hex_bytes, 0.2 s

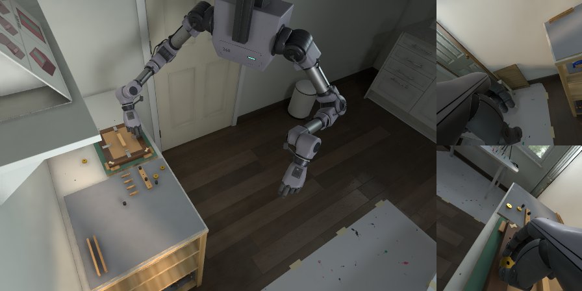R -354 1080 1057, 2 100 -1, 44 -2 -90, 17, tips 15 31 124, 22 62 125, 5 64 125, -11 40 60, -27 38 55. L 349 940 635, -1 100 0, 47 0 88, 34, tips 15 -23 124, 23 -71 125, 5 -71 125, -11 -40 66, -27 -38 60. Base. Camera 1142, 6 73 68, 100 -8 0

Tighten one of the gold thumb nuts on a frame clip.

8088017FD7FF7EBCDFFA18008008008008008008008008007FF8017E78008007F3800800800800800800A54800800800800800800800800800800800800800800800800800800
